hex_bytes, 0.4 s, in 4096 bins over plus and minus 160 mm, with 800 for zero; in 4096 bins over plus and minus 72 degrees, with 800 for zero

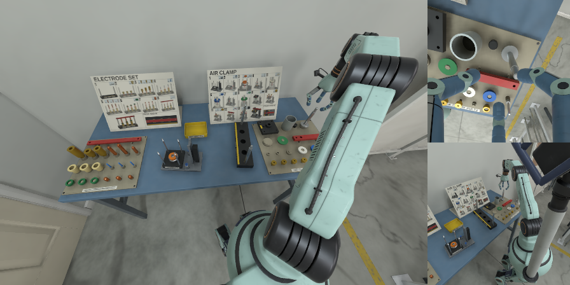R 517 468 574, -1 100 -1, 99 0 -14, 56, tips 0 -36 147, 31 18 146, -31 18 146. Base. Head -24 54. Camera 1520, 0 81 58, 100 0 0

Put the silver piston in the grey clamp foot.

89691E80F7FC8088399A3800800800800800800800800800800800800800800
